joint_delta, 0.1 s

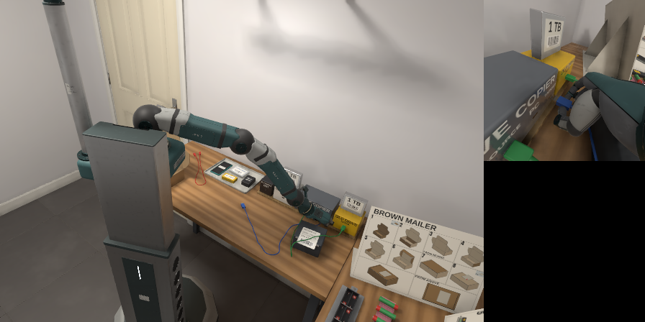R joints 77 95 47 -10 41, 253 -716 33, 44 -18 -88, -33 -94 3, 4, tips 18 33 106, 19 60 107, 6 45 63. Torso joints 868. Base. Camera -830 -506 1005, 83 15 -54, 21 -98 6

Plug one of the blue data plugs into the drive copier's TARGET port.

R501509487502499496t500503499i500497498m500500500 B500500500
